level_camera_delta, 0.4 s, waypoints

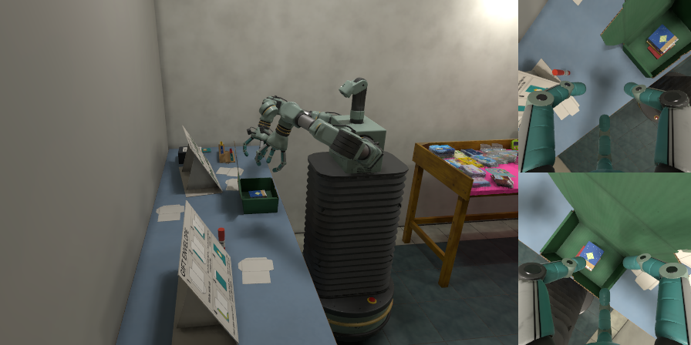R -23 675 1759, -30 92 -26, -28 17 94, 61, tips 0 -38 140, 33 19 140, -34 20 141. L 37 597 1470, -37 93 5, 12 -1 99, 62, tips 0 40 144, 34 -19 144, -33 -19 143. Base. Camera 896, 0 40 92, 100 0 0

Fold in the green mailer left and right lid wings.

R472430547458537465482t500511492i492496492m507496491 L443535510529470489476t500491492i489505490m510506490 B500500500
